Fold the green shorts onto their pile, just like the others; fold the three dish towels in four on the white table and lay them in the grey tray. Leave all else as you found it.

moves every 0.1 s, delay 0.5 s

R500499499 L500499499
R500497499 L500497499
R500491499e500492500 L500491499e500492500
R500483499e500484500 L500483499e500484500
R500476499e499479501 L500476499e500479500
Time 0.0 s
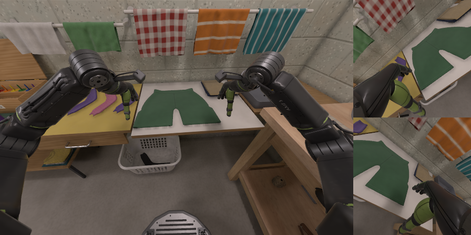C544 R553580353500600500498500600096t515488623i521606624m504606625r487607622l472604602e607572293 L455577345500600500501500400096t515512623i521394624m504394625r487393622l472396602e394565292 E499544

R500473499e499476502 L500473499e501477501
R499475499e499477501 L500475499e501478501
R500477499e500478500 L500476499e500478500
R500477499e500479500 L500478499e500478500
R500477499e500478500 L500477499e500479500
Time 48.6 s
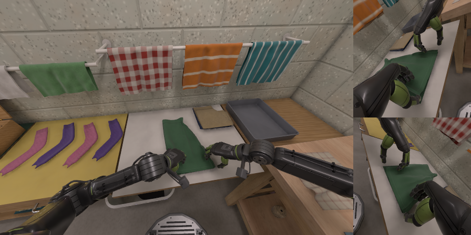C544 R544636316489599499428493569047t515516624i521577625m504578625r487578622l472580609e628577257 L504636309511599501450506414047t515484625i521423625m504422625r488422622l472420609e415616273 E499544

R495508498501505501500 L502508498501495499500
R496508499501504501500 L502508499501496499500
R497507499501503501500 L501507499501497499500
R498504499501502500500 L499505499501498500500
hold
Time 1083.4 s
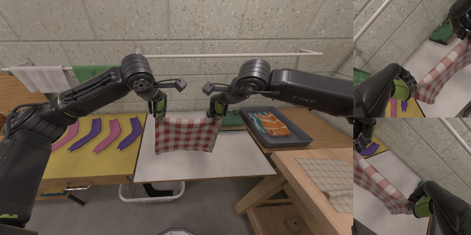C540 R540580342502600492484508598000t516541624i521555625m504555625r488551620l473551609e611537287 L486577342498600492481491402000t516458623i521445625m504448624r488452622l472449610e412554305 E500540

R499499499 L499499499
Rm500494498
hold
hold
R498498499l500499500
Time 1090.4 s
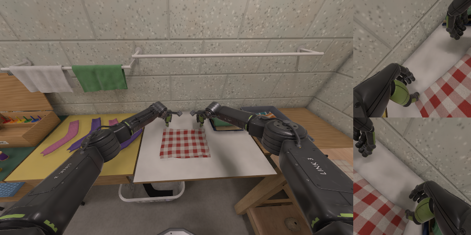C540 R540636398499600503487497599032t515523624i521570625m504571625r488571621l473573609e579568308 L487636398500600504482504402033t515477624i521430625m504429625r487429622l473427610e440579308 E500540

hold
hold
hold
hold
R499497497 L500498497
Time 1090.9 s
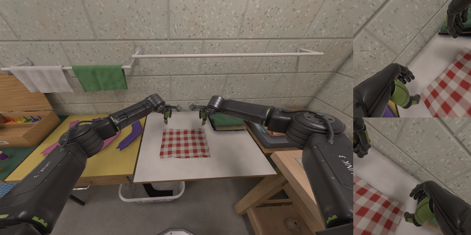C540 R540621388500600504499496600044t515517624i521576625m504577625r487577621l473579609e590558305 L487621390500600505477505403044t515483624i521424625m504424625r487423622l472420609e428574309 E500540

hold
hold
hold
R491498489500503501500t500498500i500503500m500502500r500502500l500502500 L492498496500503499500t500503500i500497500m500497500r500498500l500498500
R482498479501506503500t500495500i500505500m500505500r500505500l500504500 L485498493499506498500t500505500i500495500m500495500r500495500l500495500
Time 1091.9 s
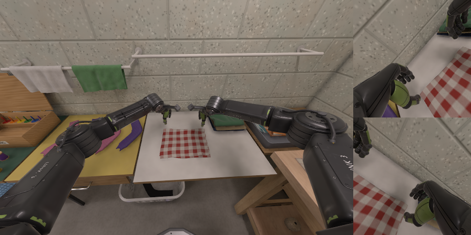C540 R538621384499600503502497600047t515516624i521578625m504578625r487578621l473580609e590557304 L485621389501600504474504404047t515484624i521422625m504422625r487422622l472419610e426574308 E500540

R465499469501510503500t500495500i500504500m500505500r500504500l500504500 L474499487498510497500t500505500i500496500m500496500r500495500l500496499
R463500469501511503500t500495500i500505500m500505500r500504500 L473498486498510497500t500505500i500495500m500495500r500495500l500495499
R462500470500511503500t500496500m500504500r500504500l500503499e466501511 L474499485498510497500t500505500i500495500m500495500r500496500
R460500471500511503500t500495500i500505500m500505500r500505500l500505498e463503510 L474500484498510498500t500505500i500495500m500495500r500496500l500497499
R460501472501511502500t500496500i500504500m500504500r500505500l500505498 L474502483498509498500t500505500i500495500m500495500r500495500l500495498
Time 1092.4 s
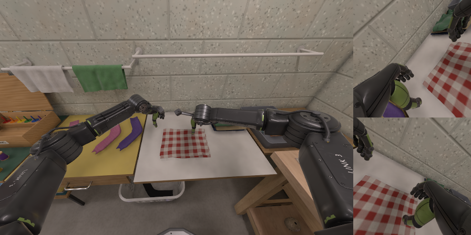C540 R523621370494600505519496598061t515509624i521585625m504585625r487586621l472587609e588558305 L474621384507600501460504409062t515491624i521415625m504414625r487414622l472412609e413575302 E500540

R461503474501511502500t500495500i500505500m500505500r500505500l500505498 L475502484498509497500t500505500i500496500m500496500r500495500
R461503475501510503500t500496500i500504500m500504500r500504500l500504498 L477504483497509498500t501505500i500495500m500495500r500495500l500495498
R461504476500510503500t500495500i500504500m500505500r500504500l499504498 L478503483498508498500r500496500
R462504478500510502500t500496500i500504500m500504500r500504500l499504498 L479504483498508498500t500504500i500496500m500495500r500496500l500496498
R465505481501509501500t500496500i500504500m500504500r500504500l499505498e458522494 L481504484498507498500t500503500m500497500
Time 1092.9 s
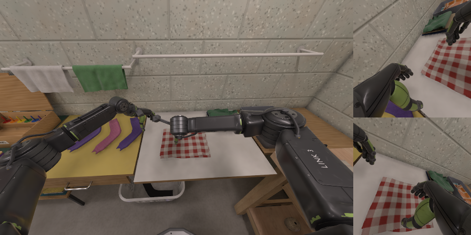C540 R504621356490599508537496593074t515503624i521591625m504591625r487592621l473592608e573559311 L461621377511599497445503417075t515498624i521408625m504408625r487408622l472408608e401575295 E500540

R467505483501508502500t500496500i500504500m500504500r500504500l499506497e461522492 L483505485498507499500t500503500i500497500m500497500r500497500l500497498
R470505485501507502500e465515491 L485504486498506499500m500498500
R475502487501506501500e468508491 L488503488498505499500
R485501491501504501500l500502499 L493501493
L499500497
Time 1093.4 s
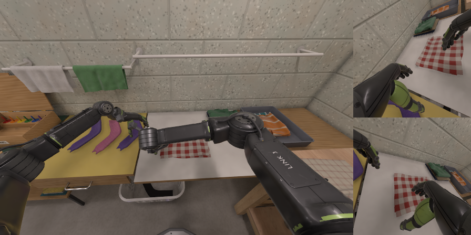C540 R481624343487599512556497583090t515494624i521599625m504599625r487599622l473597606e551565312 L447624368515599491432503427092t515506624i521400625m504400625r487400622l472400605e393577288 E500540

R502500500500500500500
hold
R501499499
hold
hold
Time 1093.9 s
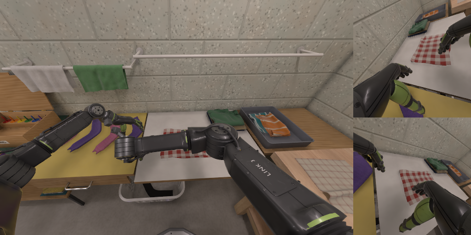C540 R469626337487598514564497577096t515491624i521603625m504602625r487603622l472600605e535572308 L441626363516598487426503433096t515508624i521398625m504398625r487397622l473401605e390578284 E500540

hold
R502499500
hold
hold
hold
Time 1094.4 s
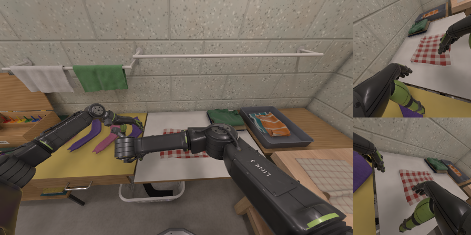C540 R469626337487598514564498576096t515491624i521603625m504602625r487603622l472602604e534572308 L441626363515598487426503433096t515508624i521398625m504398625r487397622l473401605e389578284 E500540

L501499499 B500501498
B500504490
R501499499 B501509479
B502515467
B502519457
B502523448
B503526440
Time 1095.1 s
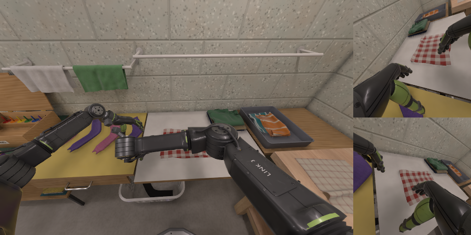C540 R469626337487598514564497577096t515491624i521603625m504602625r487603622l472602604e534572308 L441626363515598487426503433096t515508624i521398625m504398625r487397622l473401605e389578284 E500540

B504529433
B505532427
B505534423
B505535420
B505535420
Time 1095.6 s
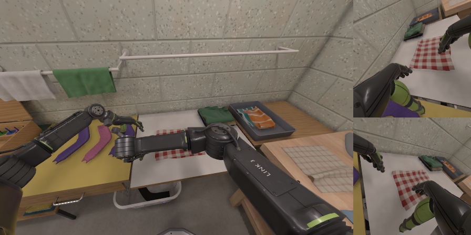C540 R468626337487598514564497577096t515491624i521603625m504602625r487603622l472602604e534572308 L441626363516598487426503433096t515508624i521398625m504398625r487397622l473401605e389578284 E500540

B505534421
B505533423
B504531429
B503529434
B503526440
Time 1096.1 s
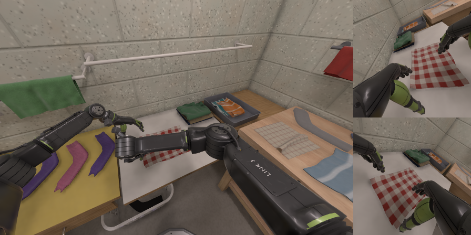C540 R469626338487598514564498577096t515491624i521603625m504602625r487603622l472602604e534572308 L441626363516598487426503433096t515508624i521398625m504398625r487397622l473401605e390578284 E500540

B503522449
B502518459
B501513470
B501508480
hold
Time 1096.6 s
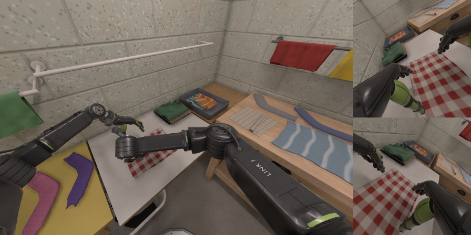C540 R469626337487598514564498577096t515491624i521603625m504602625r487603622l472602604e535572307 L441626363515598487426503433096t515508624i521398625m504398625r487397622l473401605e390578286 E500540

hold
hold
hold
hold
hold
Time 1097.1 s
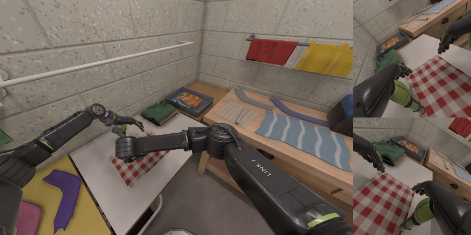C540 R469626337487598514564498577096t515491624i521603625m504602625r487603622l472602604e535572308 L442626363515598487426503433096t515508624i521398625m504398625r487397622l473401605e390578284 E500540

hold
hold
E502501
E514510
E534523
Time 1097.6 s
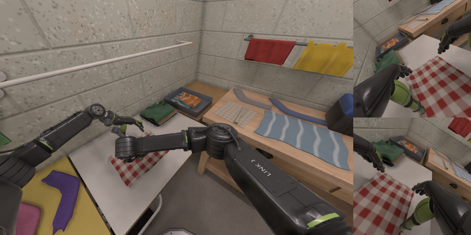C540 R469626337487598514564498576096t515491624i521603625m504602625r487603622l472602604e534572308 L441626363515598487426503433096t515508624i521398625m504398625r487397622l473401605e389578284 E500540

E549533
E546530
hold
hold
hold
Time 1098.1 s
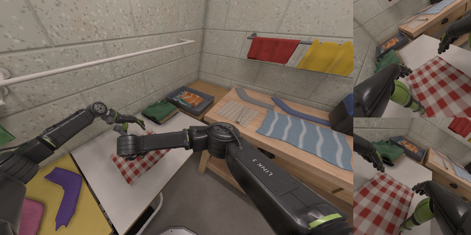C541 R472626338487598514567498575096t515491624i521603625m504602625r487603622l472602604e537572307 L445626365515598487424503435096t515508624i521398625m504398625r487397622l473401605e391578287 E502541

hold
hold
hold
hold
R498503498m500501500r500501500 L498503498t500501500m500499500r500499500
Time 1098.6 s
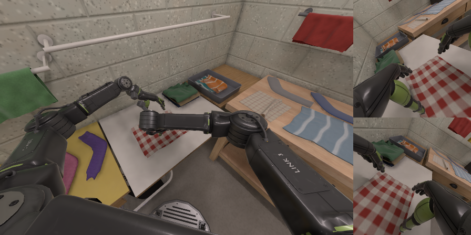C548 R492623343490598517579498561096t515491624i521603625m504602625r487603622l472602604e550569301 L470624374512598484414503450096t515508624i521398625m504398625r487397622l473401605e403576307 E512548

R495507498t500499500i500501500r500502500l500501499 L495507496t500502500i500499500m500498500r500498500l499496498
R492511498 L493511496
R492512498t500499500m500501500 L493512496501501500500i500499500l499496498
R493514498 L494514496t500501500
R494515498501500500500 L495515496
R496516498 L497515496
R498515498e493515495 L498515497
R498515498e494520493 L499515497
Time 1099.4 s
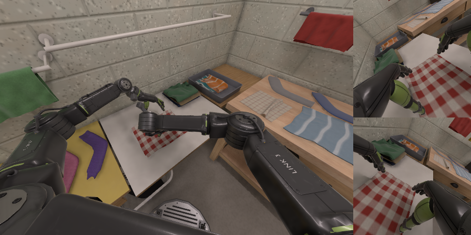C548 R490627343490598516579498561096t515490624i521604625m504603625r487604622l473600604e548571300 L469627373512598484413503450096t515509624i521396625m504396625r487396622l473399604e402577306 E512548

R499515498e494516494 L499515498
R500513498e494510496 L500513498
R500510498 L500511498
R501506498
L501500499
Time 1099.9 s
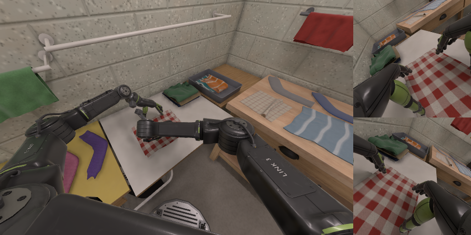C548 R487635343491598517579497561096t515490624i521604625m504604625r487604622l473600605e544576298 L466635372512598485413503451096t515510624i521396625m504396625r487396622l472397603e402580304 E512548

hold
hold
R501499499500500499500
hold
R500498499 L502499499
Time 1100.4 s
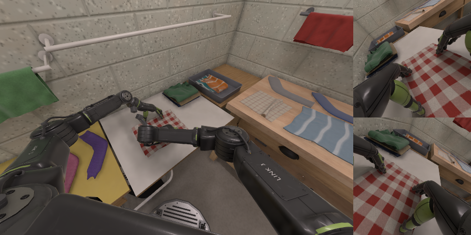C548 R486642342491598517579497561096t515490624i521604625m504604625r487604622l473600605e542581296 L465642372512598485413503451096t515510624i521396625m504396625r487396622l472397603e403583304 E512548

hold
hold
R501499499
hold
hold
R501501499 L500500499
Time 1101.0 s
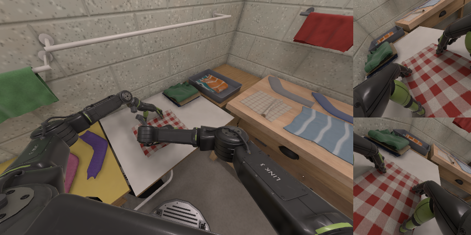C548 R487642342492598517579496561096t515490624i521604625m504604625r487604622l473600605e542581296 L466642372512598485413503451096t515510624i521396625m504396625r487396622l472397603e403583304 E512548

R501502499 L500502499
R501503499 L501503498
R501503499 L501503498
R501503498 L501503499
R500503498 L500504499
R500504499 L500504499500500500500r500500499
R501504499500500500500 L500505499
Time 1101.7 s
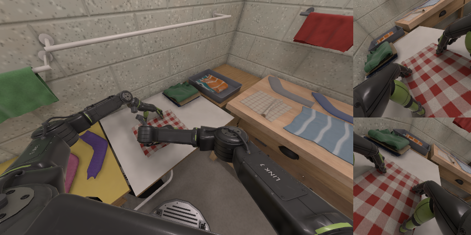C548 R487643342492598517579496561096t515490624i521604625m504604625r487604622l473600605e542582296 L466643372512598485413503451096t515510624i521396625m504396625r487396622l472397603e403583304 E512548

hold
hold
L500504498m499499500
Rm500501500 Lr500500501
R500503499
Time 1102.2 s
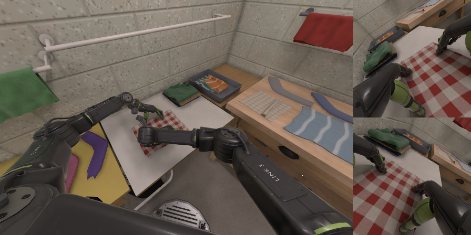C548 R486644343491598517579496561096t515490624i521604625m504604625r487604622l473600605e541582296 L466644372513598485413504451096t515511624i521396625m504396625r487395622l472397603e404584304 E512548

Lt499498501
Rt501500500m500500501 Lm499499501
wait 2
Lt499495501i500502500m499502500r500506500l500504502
Lt500486503i499507502m500505500
Lt500477504i499510503m500507501
Lt500476504i500508502m500508501r500503500l500502501
Lt499478503i500507501m500508501r500503500l500502501
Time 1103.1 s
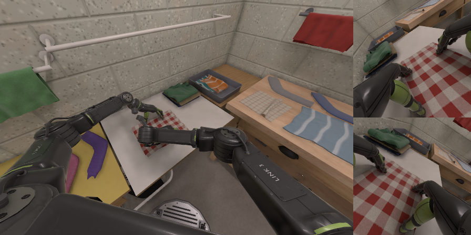C548 R486644343491598517579496561096t515490624i521604625m504605625r487605622l473600605e541582296 L466644373513598485413504451096t516511623i521396625m504396625r488395622l472397603e404584305 E512548

Lt499482501i500505500
Rt500506502i500499501r500494500l499499500 L501505498t499484500i500504500r500502500l500502501
Rt500511502i499496501m500498500 L501505498m499503500r500502500
R501504499t500516503i499493502m500497500r500496500 L501505498t499488499i500502499m499504499r500502500l500502501
Rt500520503i499493501m500495500 L501504498i500502500r500502500
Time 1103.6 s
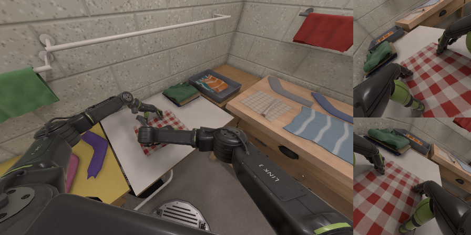C548 R486644343491598517579496561096t515489623i521604625m504605625r487605622l473600605e541582296 L466644373512598485413503451082t517500626i521407628m505400626r488401622l472401605e404584305 E512548

Rt500524503i500493502m500494501r500499500 Lt498491498i500502499m500504499r500503500l500502501
R503503500t500523501i500493501m500493501l499503499 Lt498491498i500504499m500504500r500504500l500503501
R503504500t500520500r500498500 Lt499491498i500505499m500505500r500505500l501505502
Ri500497500m500496500l500502499 Lt499487496i500512497m500513499r500513500l501513502
R503504499t499511499i500497500m500496500r500497500l500499500 Lt499492497i500509498m500511499l500511501
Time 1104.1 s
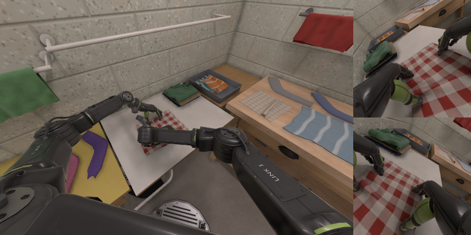C548 R486644343491598517579497561092t515494625i521598627m504604625r487599622l473596607e541582296 L465644373512598485413503451062t518487627i521413628m504406626r488405622l472404607e404584305 E512548

R503503499t499510498i500497499m500495500r500497500l500497501 Lt498504499i500500499m500505500r500505500l500504500
Ri500497499m500495500r500496500 L500503498500500500500t499517502i500490501m500496501r499498500l500496500
R502503499t499512496i500491498m500488499r500493500l500495502 Lt499520502i500489501m500494501r499496500l500494500
Rt499507497i500492498m500488499r500487500l500489503 Lt499518501m500494501
R500503498t499501499m499489500r500487500l500487502 L499503497t498516500m500496501
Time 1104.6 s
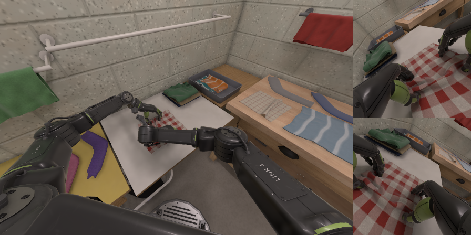C548 R486644343490598517579497561064t517514627i520589628m504598626r487598622l472598606e542582296 L466644373512598485413503451043t517475624i521421626m504414625r488412622l473412609e404584305 E512548

Rt499498500i500496499m499490500r500486500l500486501 Lt498513500
Rt499496501 Lt498510499m500498500
R500503498t499496501i501500500m500495500r500494500l500497500 Lt499496500m500501500r500505500l500505500
Rt499490502i501506501m500502501r500503501l500504501 L499504498t500483500i500505500m500504500
Rt499485501i500509500m500504501r500507500l500509500 Lt501474498i500509499m500506499
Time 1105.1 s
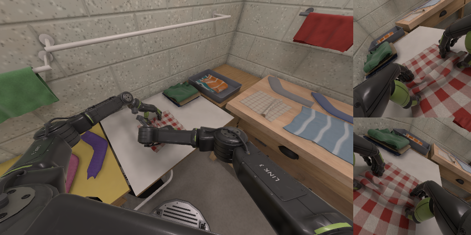C548 R487644343491598518579496561040t517528623i520579626m505589625r488589621l472590608e541582296 L466644373513598486413504450056t516486624i521415626m504415625r487414622l472412609e404584304 E512548

Rt499484501i500508500m500505501r500509500l500509500 L500504498t501473497i500510499m500506499
Rt499489500i500502500m500500501r500504500l500503499 Lt501478495i500511498m500509499r500506500l500504500
Rt499491500i500499500m500499500 L500504498t500486497i500510499m500510500r500509500l500508500
R501504498500500500500t499503500i500499500r500495500l500494500 Lt500490498i500509499m500510500r500510500l500509500
Rt499511499i500496500m500499500r500495500 Lt500495499m500508499r500510500l500508500
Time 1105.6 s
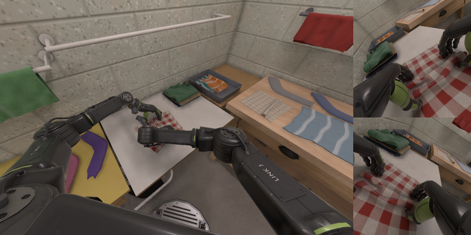C548 R487644343492598518579495561040t516524624i521577625m504581625r488577621l472579610e541582296 L466644372513598485413504450063t516493624i521416626m504415625r487417622l473417610e404584304 E512548

R500503498t500520498i500493500m500497500 Lt500495499i500506499m500508499r500509500l500507500
Rt501525495i500489499m500495499 L499505498499500500500t499500501i500503500m500505500r500507500l500506500
R500503498t501521495i500489498m500492499r500495500l500497500 Lt500495499i500505499m500505500r500506500
R500503498500500500500t501514496i500490498m500491499r500493500l500494500 Lt500496499m500504500r500501500l500503500
Rt500508498i500493499m500491500r500492500l500493500 Lt500492498i500506499m500504500r500501500l500503500
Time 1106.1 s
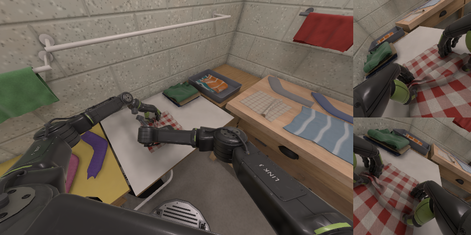C548 R486644343491598518579496561055t516512624i521583626m504582625r488583622l472584609e541582296 L466644373513598486413505451017t517461620i521432624m504427624r487424621l472425609e404585304 E512548

R500503498t500506499i500494499m500493500r499492500l500494500 Lt500492498i500507499m500505500r500501500l500503500
Rt500505499i500495499m500494500r499493500l500495500 L498505497499500501500t500492497m500505499
R500504498t500506498i500494499m500494499r499493500l500495500 Lt500491497i500508498m500506499l500503500
L498505497i500509498m500506499r500501500
R500503497500500500500t500505499i499495500m500496500r500498500l500497500
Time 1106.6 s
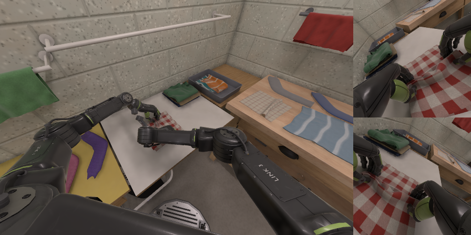C548 R486644343492598518579495561020t517539620i521571624m505577624r488579621l472579610e541582296 L466644373514598487413506451008t517458620i521437624m504435624r488433621l472433609e404585304 E512548

Rt500505499i499495499m500496500r500498500l500498500 Lt500491496i499509497m500507499r500501500l500502500
R500504498t500505499l500498500 Lt500490496i499510497r500501500
Rt500507498i500493498m500495499l500497500
L498505497499500501500m500507498r500501500
R500503498 Lt500489496r500501500l500501500
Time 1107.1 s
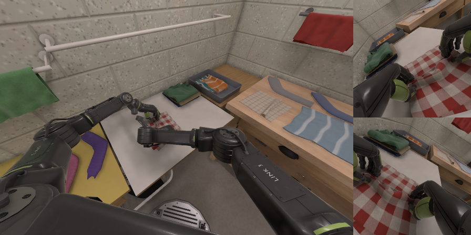C548 R486644343493598518579494561005t517546619i521564623m505567624r487569621l472569610e540582296 L466644373514598487413506451005t517456621i521438625m504436624r488433621l472437609e404585304 E512548

Rt500507497m500495499r500499500l500499500
R500504498500500500500 Lr500501500
Ri500492498r500499500l500499500 Li500511496
Rr500499500 Lt500489495r500501500
R501503498 Lm500507498
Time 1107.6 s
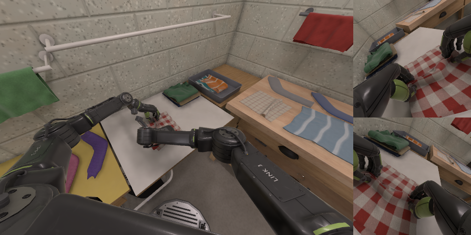C548 R486644343493598519579493561003t517547620i521563624m504566624r488568621l472565610e540582296 L466644373515598487413506451004t517457621i521438625m504437625r488434621l472439609e404585304 E512548

Rm500495499r500499500 Lr500501500
R501504498l500499500
Rt500508497r500499500 Lr500501500
hold
Lr500502500
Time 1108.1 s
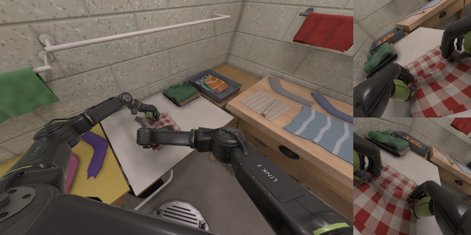C548 R486644343494598520579493561002t517547620i521563624m504565624r488567621l472564610e540582296 L466644373515598487413506451004t517456621i521438625m504437624r488435621l472440609e404585304 E512548

Rr500499500
hold
R501503498 L499504498
R501499499499500501500r500499500 L499500497500500500500r500502500
R501495499499501502500i500491498e503502500 L499495497
R501490499499501502500r500499500e503502500 L499490497501499499500
R501486498t500509496m500496498l500499500 L500485497502499498500i499510497r500502499
R501483498500500501500i499491497m500495498r500499500 L501482497502500497500l500501500
R501482497499500501500 L501482497502500497500
R501482497499500501500 L501482497502500498500t501488495i500510497
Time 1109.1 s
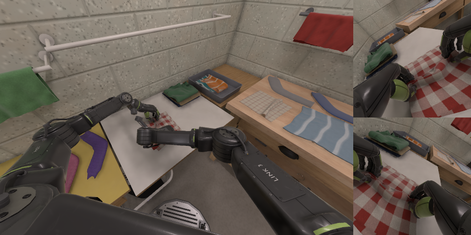C548 R486643343493598519579494561001t517547620i521563624m504564625r488565621l473563610e540582296 L466644372515598487413507451003t517456621i521438625m504439625r488437621l472440609e403585303 E512548

R501482496500499501500m500496499r500499500 L500481496502499498500
R502481495500499501500l500499500 L501480494502499497500m500506498
R502480494 L501480493502499497500
R502480493499499501500r500499500 L502481493502499497500
R502481493499499502500t500510496m500495498 L501481493502500497500t501487495l500501500
